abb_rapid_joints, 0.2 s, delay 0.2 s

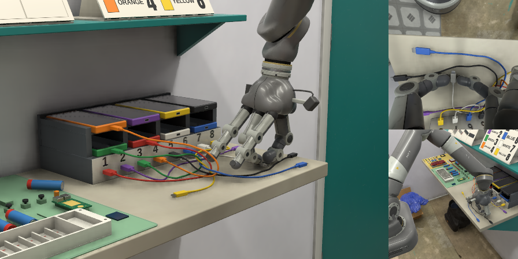R joints -44 50 -47 109 -101 -56 61, 584 107 10, 5 15 -99, -5 99 15, 13, tips 0 -19 158, 30 125 156, 0 17 160, -30 125 157. Torso joints 781. Camera -204 1061 352, 70 -68 -22, -70 -72 -1
MoveAbsJ [-44.1,50.0,-46.9,109.3,-100.9,-56.2,61.1], vmax, fine, tool0;
g_MoveTo 13.3;
Set_thumb [0.0,-19.4,157.7];
Set_index [30.3,125.2,156.3];
Set_middle [0.0,17.2,159.9];
Set_ring [-30.3,124.7,157.0];
Set_torso [780.5];

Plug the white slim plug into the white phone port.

MoveAbsJ [-40.1,53.6,-45.4,100.4,-105.0,-67.3,72.4], vmax, fine, tool0;
g_MoveTo 8.5;
Set_thumb [0.0,-18.3,156.7];
Set_index [30.3,124.1,157.5];
Set_middle [0.0,14.9,158.9];
Set_ring [-30.3,123.7,157.0];
